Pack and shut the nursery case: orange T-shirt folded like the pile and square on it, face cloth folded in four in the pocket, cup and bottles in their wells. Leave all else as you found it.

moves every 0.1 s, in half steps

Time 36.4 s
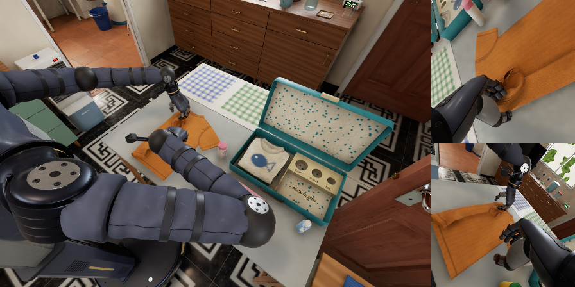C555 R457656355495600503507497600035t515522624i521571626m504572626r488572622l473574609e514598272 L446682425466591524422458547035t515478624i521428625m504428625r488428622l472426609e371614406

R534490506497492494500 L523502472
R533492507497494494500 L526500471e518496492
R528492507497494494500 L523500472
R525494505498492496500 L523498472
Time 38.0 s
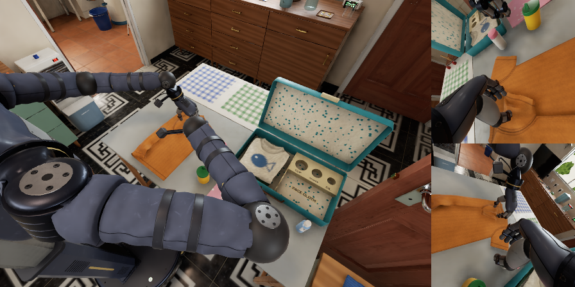C555 R477652360500600500487500599035t515522624i521571626m504572626r488572622l473574609e516588266 L460674406484598511408481535035t515478624i521428625m504428625r488428622l472426609e370618403

R516496505500494500500 L492442486487478474500
L495462493491486483500
L498488496
hold
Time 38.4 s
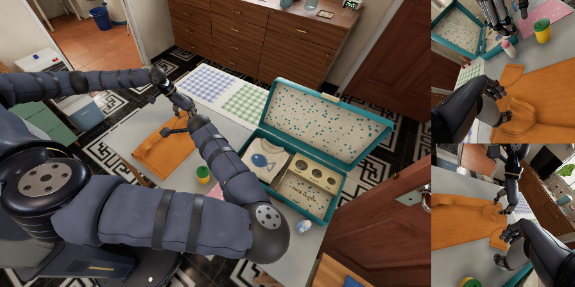C555 R478651360500600500485500599035t515522624i521571626m504572626r488572622l473574609e516587265 L459668405493600505404492528035t515478624i521428625m504428625r488428622l472426609e362619406

hold
R500500500
hold
R506502510500494500500 L491496488499494497500
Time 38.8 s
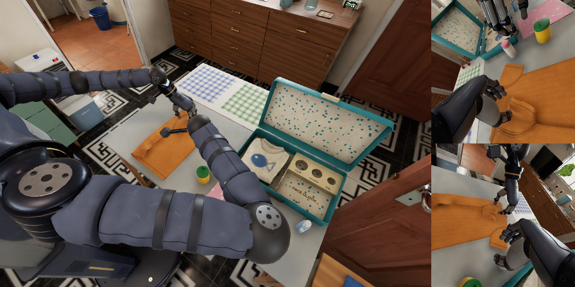C555 R479652360500600500485500599035t515522624i521571626m504572626r488572622l473574609e516587265 L460668405493600505404492528035t515478624i521428625m504428625r488428622l472426609e362619406

R517510531500486500500 L473490466499484497500
R523514544500480500500 L465488449499476497500
R521518547500478500500e502498548 L463488444498472496500
R521518544500480500500 L468490444498472496500
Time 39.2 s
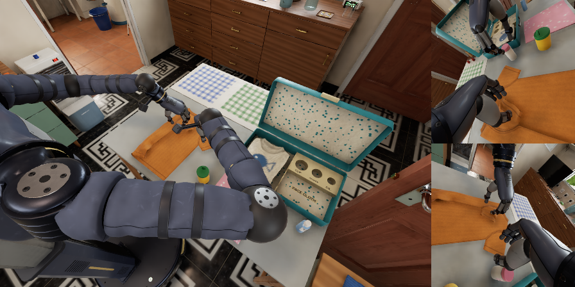C555 R483655368500600500472500596035t515522624i521571626m504572626r488572622l473574609e517587273 L453665395495600503401495512035t515478624i521428625m504428625r488428622l472426609e353622406

R521518540503480499500 L472490445498472496500
R518518536503478499500 L475490444498472496500
R518520533500478500500 L476492442498472496500
R518524529500480500500 L477496443498472496500
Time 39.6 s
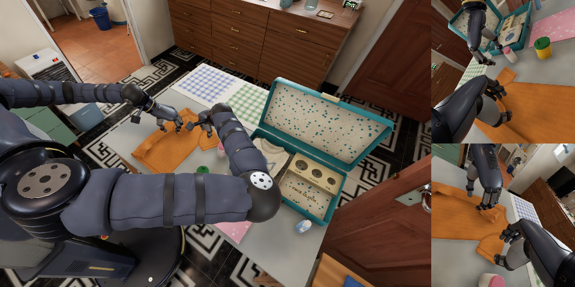C555 R487659377500600500457500590035t515522624i521571626m504572626r488572622l473574609e516589281 L448663383498600501400498491035t515478624i521428625m504428625r488428622l472426609e348628402

R517526526500480500500 L481500445498472496500
R516524523501480498500 L483504446499474497500
R513524521501484498500 L483506446500476500500
R512526516500488500500 L485510445500476500500
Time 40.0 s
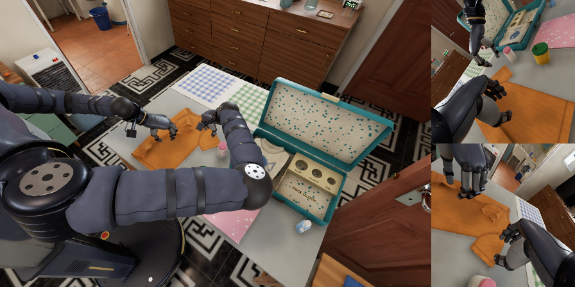C555 R491665382500600500444500583035t515522624i521571626m504572626r488572622l473574609e515593288 L443664370500600500405500469035t515478624i521428625m504428625r488428622l472426609e348635395

R512524516500490500500 L487514446500476500500
R509526512500490500500 L491520444500478500500
R507528511501488498500 L494524443502478501500
R507530511501488498500 L496528442501478503500e524528454
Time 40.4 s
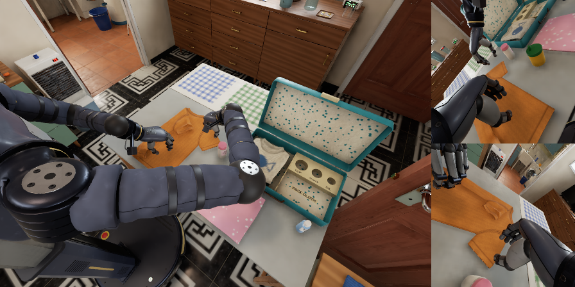C555 R493671385500600500437500578035t515522624i521571626m504572626r488572622l473574609e513598293 L441669358500600500412500453035t515478624i521428625m504428625r488428622l472426609e351643386

R507530511500490500500 L499530442499478502500
R507530508500490500500 L504536442500478500500
R506530506500488500500 L506540441500476500500
R503524502500492500500 L505532455500482500500
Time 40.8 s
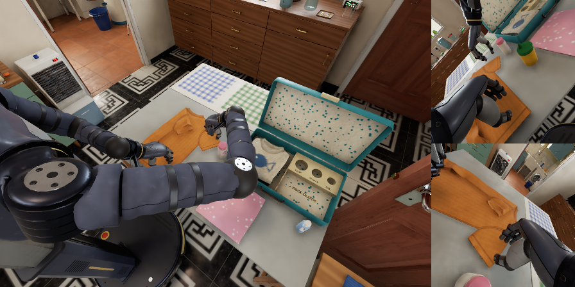C555 R494677387500600500432500573035t515522624i521571626m504572626r488572622l473574609e510603297 L442675347500600500420500440035t515478624i521428625m504428625r488428622l472426609e356649374

R502512501 L504514477
Re502492501
hold
L499500502500500500500
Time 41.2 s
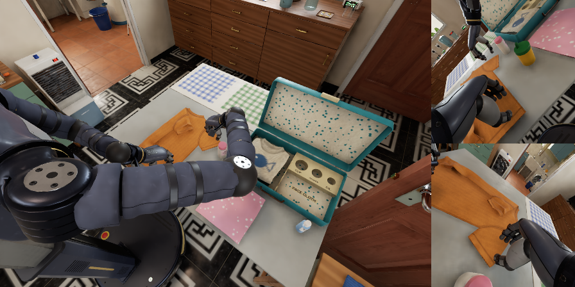C555 R494678387500600500431500572035t515522624i521571626m504572626r488572622l473574609e510602298 L443677344500600500422500438035t515478624i521428625m504428625r488428622l472426609e357650371

hold
R501504498 L500508500
R502514497 L501522498
R501522498 L498530499
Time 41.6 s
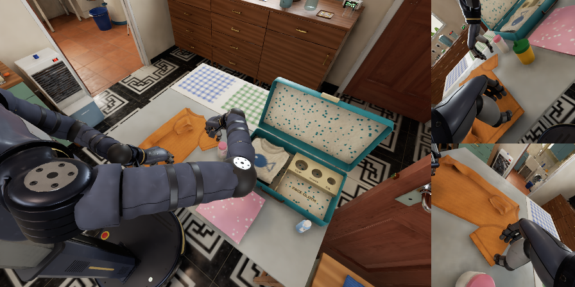C555 R494680386500600500431500572035t515522624i521571626m504572626r488572622l473574609e509603298 L443680344500600500422500437035t515478624i521428625m504428625r488428622l472426609e356651370

R500524500 L498528499
R498522499 L498524499
R498518499 L498522499e496500502
R498516499 L500518500
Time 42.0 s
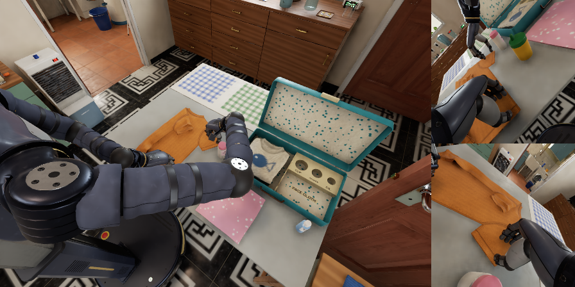C555 R494685387500600500431500572035t515522624i521571626m504572626r488572622l473574609e508606299 L442686344500600500422500437035t515478624i521428625m504428625r488428622l472426609e355651370

R500514500 L500514500
R500512500 L500512500
R500508500 L502510501
R500506500
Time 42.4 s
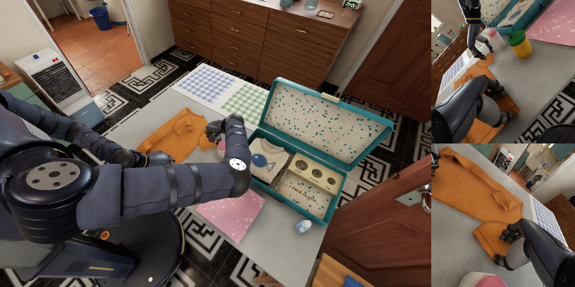C555 R494687386500600500431500572035t515522624i521571626m504572626r488572622l473574609e507607299 L443687344500600500422500438035t514479624i521429625m504429625r488428622l472426609e354651370

Lt501500500
Ri500501500
Li500499501m500499501
hold
R499502502t500504499i500497499m500499499r500493500l500493500 Lt501495499i500501500m501500500r500506500l500505500
R498502503t501510498i500494499m500497499 L503508502t502485497i500507498m500503499l500506500
R495502504t502519496i500489498m500495499 L504506505t503473492i500513496m500507498r500505500
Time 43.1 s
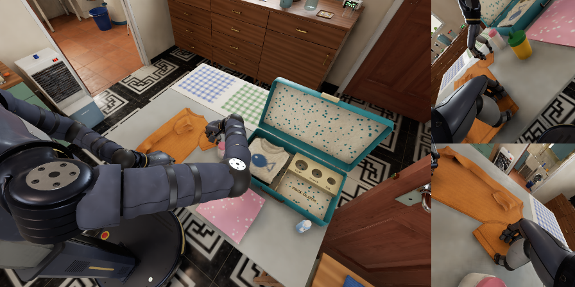C555 R494687387500600500431500572030t515525624i521569625m504570625r488567622l472569609e507608300 L443687344500600500422500437028t515474623i521431625m504430624r488432622l472430610e354651370

Rt503529490i500485496m500492498 L502506504t504465486i499519494m500510497
R498500503t503532486i500482494m500490497r500498500l500498500 L502504504t503473488i499516495m500509498r500503500l500503500
R497500505t502521491m500491498r500496500l500496500 L503502502t502484493m500507499r500504500l500504500
R497498505i499487496r500495500l500495500 L503502502t502484492i500514496m500507499r500504500l500505500
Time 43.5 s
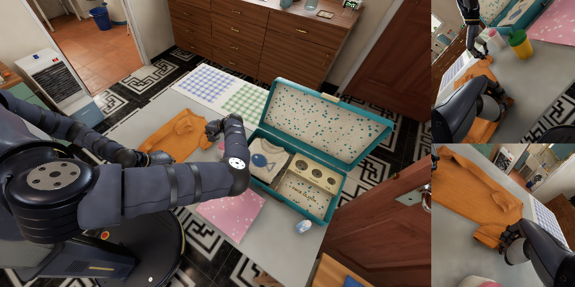C555 R493687387500600500431500572000t516547618i521560623m504561622r488564622l472566609e507608300 L444688345500600500422500438000t517454618i520440623m504438623r488435621l472433610e355651370

R497498505t502511495m500496500r500495500l500495500 L503502502t502485493i500514496r500504500l500504500
Rt502511495i499485495m500496500r500496500l500496500 L503504502t502483492i500515495m501507499r500504500l500504500
R496500502t502509497i499486496r500496500l500496500 Lt502484493r500504500l501503500
Rt502512495i499484495m501496499r500497500l500497500 L501504503t502480490i499517494m500508498r500503500l501503500
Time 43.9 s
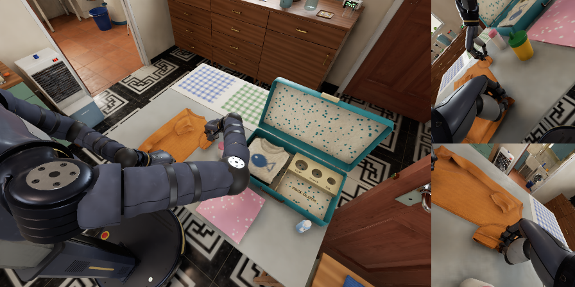C555 R492687388500600500431500572000t516548619i521560625m504557623r488558622l472560609e507608301 L445688345500600500422500438000t517454619i521440624m504441624r488441622l472439610e355651370

R498500503r500497500l500497500 Lt502481490r500503500
Rt502510496i499485495r500497500l500497500 L501506503t502482491l500502500
Rt501507498i499488496m500497500 Lt502484493i500516495r500502500l500502500
R499502502t501504499i499489497m500498500 Lt502486494i501514495m501505498
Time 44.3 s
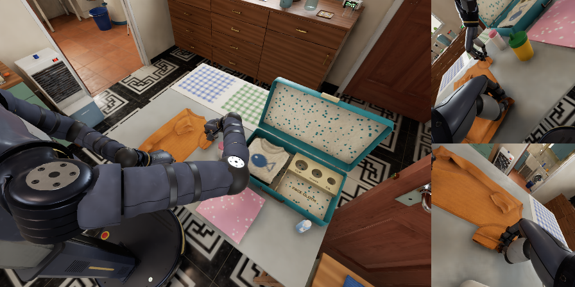C555 R492687389500600500431500572000t516547620i521560626m504557624r488554622l472556609e507608301 L445687345501600500422500438000t516454620i519440625m503442624r488444622l473442610e355651370

Rt501506498i500488496m500497499r500499500l500499500 Lt502483492i501516494m501507498r500502500l500502500
Rt501509497i500486496m500496499r500498500l500499500 Lt502481491i500517494
Rt502513494i499485494m500495498 L499506502t502478488i499519492m500509496
Rt503524486i498478490m500492496l500499500 Lt503475486i499521491m500509496r500501500l500501500
R499502502t504526485i498477490m501491496l500498500 Lt503474485i499522491m501510496
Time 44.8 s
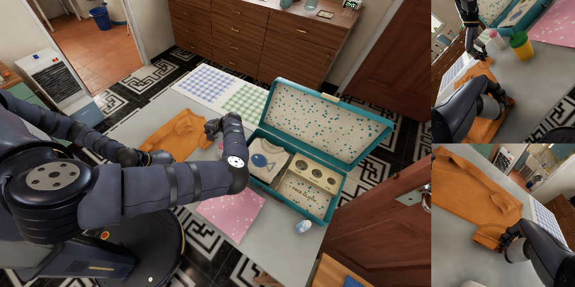C555 R492687389500600500431500572000t515547620i519559626m504555624r488552622l472554609e506608301 L445687345501600500422500438000t517454620i521441625m503443624r488446622l473444610e355651370

Ri499476489r500499500 Lr500501500
Rt505526485 Lt503474485r500501500l500501500
Ri500475489 Lt505473485i504523491r500501500
Rt504526484m500490495r500499500 Lm500510495r500501500l500501500
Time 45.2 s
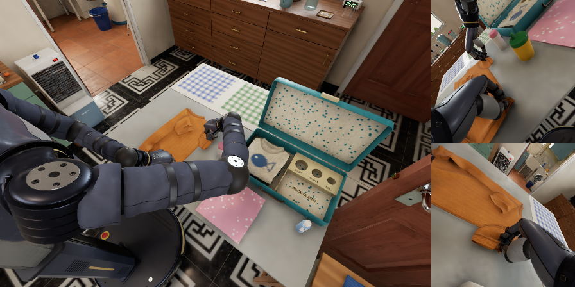C555 R492687389500600500431500572000t516548620i521559626m505556625r488551622l472553609e506608302 L445687346501600500422501438000t517454621i519440626m505444625r488447622l472445610e355651370

Lr500501500l500501500
Ri499475489l500499500 Lt502472484i499524490r500501500
Lt502472484r500501500l500501500
L498508499m501510496r500501500
Lr500501500l500501500
Lt502471483i497524489r500501500
Li497525489m502510495r500501500l500501500
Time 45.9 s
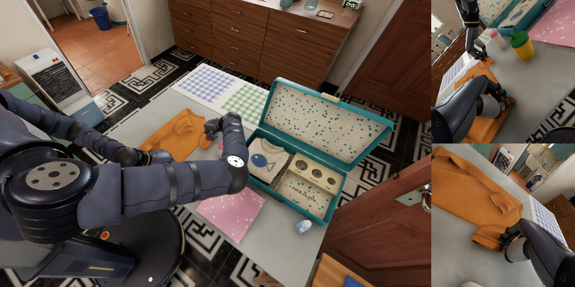C555 R492687389500600500431500572000t516548620i522558626m504555624r488551622l472552609e506608302 L445687346501600500422501437000t519454621i523441626m503445625r488449622l472447610e355651370

R500498500498498499500 L498506499497500498500
R499490502498500496500 L496500500489500487500m501510495
R497482505495500493500 L494496503481498477500
R494478506495500493500 L494490506478498474500r500501500
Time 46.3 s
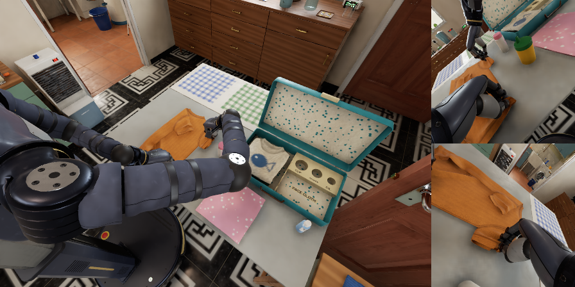C555 R492685389503600498431503572000t516548620i522558626m504555624r488551622l472552609e507606302 L445687346510599493422503437000t519454621i522440626m504446624r488449622l472447610e349651372

R492478507495500493500 L493488505479498472500l500501500e443494518
R490480506495500493500 L494490503479498472500m501510495
R491480508495500493500 L494492503478500471500
R489482507493500492500e501474519 L493492505478500471500
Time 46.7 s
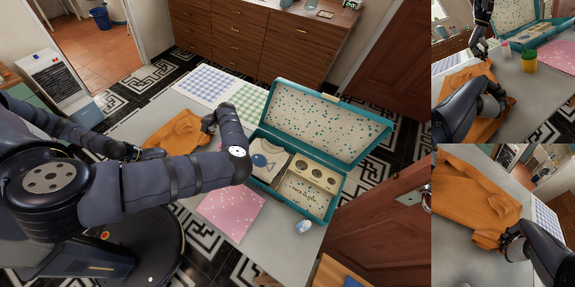C555 R490680391509599494431511572000t516548620i522558626m504555624r488551622l472552609e508602305 L444684346532591476424510435000t519454621i522440626m504446624r488450622l472448610e337650374

R485480510493500492500 L492492507479498472500
R482480511493500492500 L491492504480498475500
R480480511493500492500 L493492505482498476500
R478478515493500492500 L494492503482498476500
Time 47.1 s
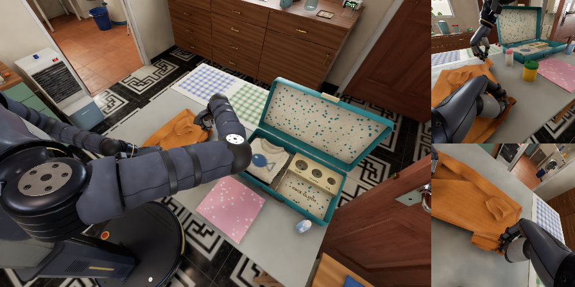C555 R486676393515598489432519571000t516548620i522558626m504555624r488551622l472552609e507597309 L443682347549579464428514433000t519454621i522440626m504447624r488450622l472448610e326648374

R477480516493500492500 L494494503481498477500
R475482520493500492500 L493494505481498477500
R475482520494500490500 L493494505482498476500
R471482518494500490500 L491496504482498476500
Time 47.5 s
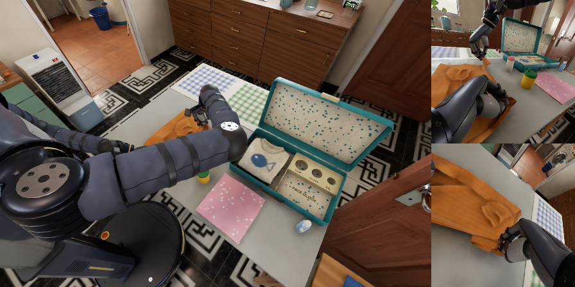C555 R481672397522596484434527570000t516548620i522558626m504555624r488551622l472552609e505593316 L442680347562564454431517430000t519453621i522440626m504447624r488450622l472448610e318648369

R472484516493500492500 L489496503481500477500
R474490517493500492500e481480537 L491498504481500477500t502471483
R476496518493500492500e478484538 L490500506483498478500
R475500520495500493500 L489504507488498484500i498527488
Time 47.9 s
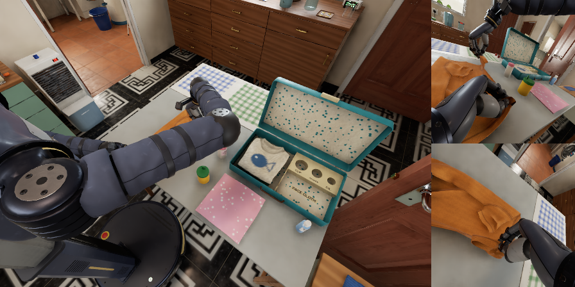C555 R475670401528594479436534568000t516548620i522558626m504555624r488551622l472552609e501590323 L440679348571546447434518427000t519452621i522440627m504448624r488450622l472448610e312649362

R476504518 L489504507494500490500
R476508518498500496500 L486502508496500491500
R476510518496500495500 L485500510496500491500
R477510516497500494500 L484502507496500491500i500527488
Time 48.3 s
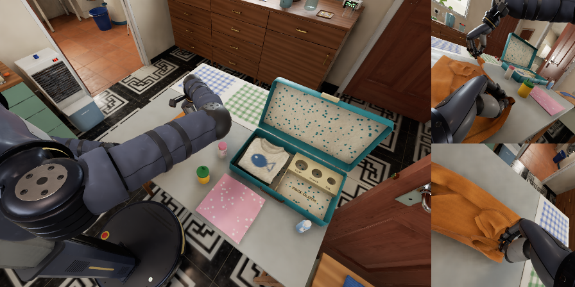C555 R470671404531592477437538568000t516548620i522558626m504555624r488551622l472552609e495591330 L437679350574540446435521427000t518452621i520440627m504448624r488450622l472448610e309649357

R478512515499500495500 L483500509496502491500
R480512511498500496500 L483500509498502492500
R485512510 L485502510497500494500
R486514508 L486502508498500496500
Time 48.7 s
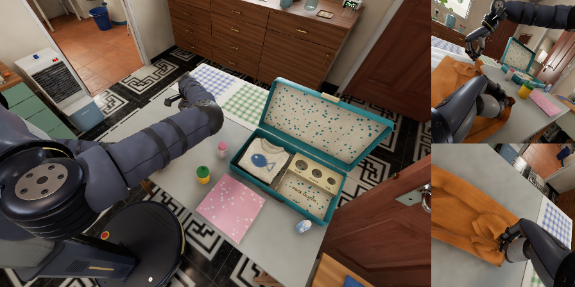C555 R467674407533591476438541567000t516548620i522558626m504555624r488551622l472552609e491592334 L434679352576534444436522426000t518452621i521440627m504448624r488450622l472448610e306648355

R488514509503498502500 L487502506
R489514507504498505500 L489500507501500498500
R492514507504500505500 L488500509
R493516505504502505500 L488502509
